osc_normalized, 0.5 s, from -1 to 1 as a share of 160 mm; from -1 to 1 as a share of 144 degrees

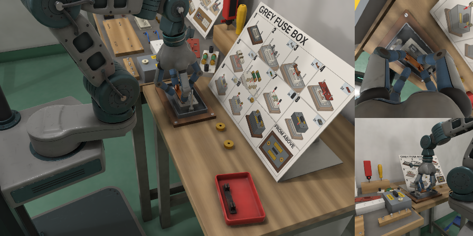R 423 -42 57, 9 -2 -100, -19 -98 0, 59, tips 0 -39 157, 24 0 153, 0 39 158, -24 0 154. Base. Camera 29 -737 633, 37 66 -65, 87 -49 0

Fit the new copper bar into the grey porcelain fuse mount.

[0.003, 0.005, -0.048, 0.000, 0.000, 0.000, 0.45, 0.000, 0.000, 0.000, 0.000, 0.000, 0.000, 0.000, 0.000, 0.000, 0.000, 0.000, 0.000, 0.000, 0.000, 0.000]
